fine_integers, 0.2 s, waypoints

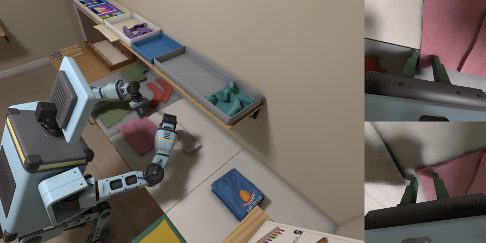R 644 -101 779, 0 31 -95, -100 0 0, 33. L 637 124 779, 0 -31 -95, -100 0 0, 33. Base. Camera 194 -767 1831, 44 49 -75, 77 -64 3
64389,-10061,77937,-20521,20501,3217,3322,63671,12369,77948,20547,-20450,3252,3257,0,0,0

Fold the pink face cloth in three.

64407,-9950,77515,-20538,20547,3325,3322,63651,12235,77475,20442,-20503,3233,3256,57,-1,0
